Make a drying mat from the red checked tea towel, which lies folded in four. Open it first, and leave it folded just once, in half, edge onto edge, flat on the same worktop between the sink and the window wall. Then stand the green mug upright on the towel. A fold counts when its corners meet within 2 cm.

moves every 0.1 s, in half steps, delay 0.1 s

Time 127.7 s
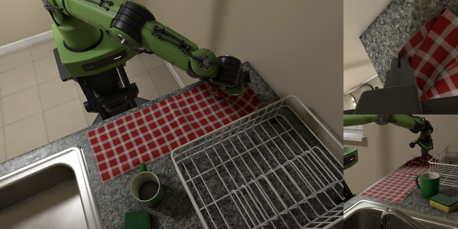C561 R552660366540581543504546411002e472590362

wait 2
R496496501
R496500501
R497512497
R495524489
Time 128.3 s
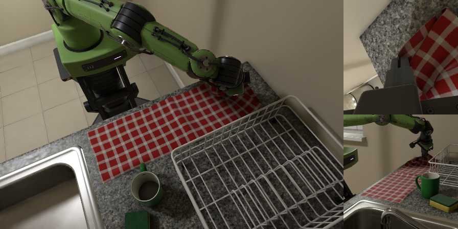C561 R552660365539581543504546411002e472591362

R490526476499504498500
R489522466499506498500
R488516460500508500500
R487510458500508500500
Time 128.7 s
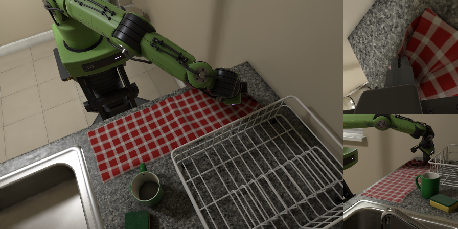C561 R551666360541581542502546411002e471597361

R487506464499506498500
R489504472499504498500
hold
R495498497498502501500
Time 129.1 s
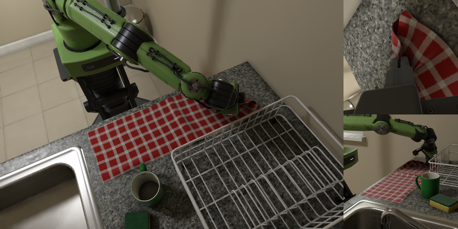C561 R549668352543581541499546411002e469602359

hold
R497496503500500500500
hold
hold
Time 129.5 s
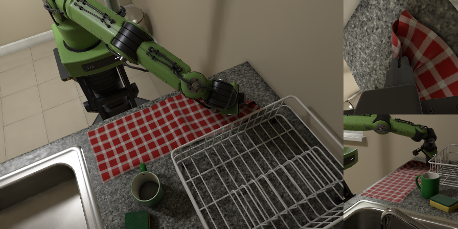C561 R549668352543581540498545411002e469602359

R499502511494500502500
R500504521489500504500
R503506529483498505500
R504506532479498507500
